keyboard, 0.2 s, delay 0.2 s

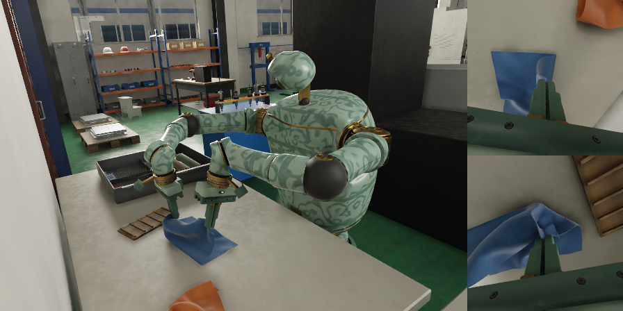R -226 493 891, 8 100 5, -57 0 82, 2. L -98 460 764, -27 96 -8, -79 -26 -55, 2. Base. Camera 570, -2 32 95, 100 7 0

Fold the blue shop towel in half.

R> d4 f4 w3 q1 x2 L> d9 f7 w7 k1 q1 j1 x2
